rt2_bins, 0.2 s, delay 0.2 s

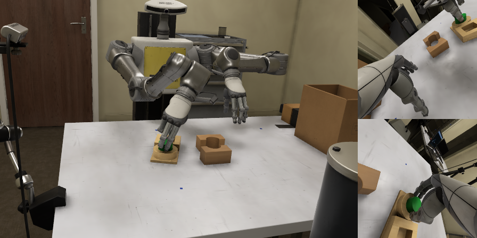R 829 -160 58, -17 -28 -94, 85 -53 1, 45, tips 13 19 134, 26 79 135, 8 81 136, -11 47 60. L 637 145 76, 0 0 -100, -100 0 0, 104, tips 9 10 133, 25 -112 135, 6 -113 135, -11 -113 131. Camera 1741 -415 453, -90 29 -32, 28 96 6

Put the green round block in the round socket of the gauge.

0 127 128 149 128 128 128 84 127 127 128 128 130 128 128 130 128 128 127 131 128 128 128 128 128 128 0 128 128 128 128 128 128 128 128 128 128 128 128
